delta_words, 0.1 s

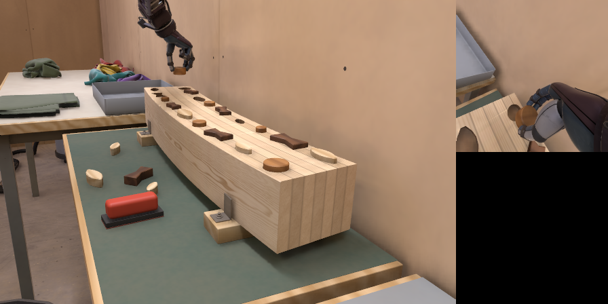R -151 149 1319, -1 100 -1, 78 2 62, 34, tips 13 15 104, 20 62 105, 5 63 105, -8 36 48, -18 35 43. Base. Camera 1126, 0 31 95, 100 -1 0

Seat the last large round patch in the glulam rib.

R right 8 down 29 away 21 tipright 1 close 16t500508499i499497500m500496499r500500500l501499501 B500500500
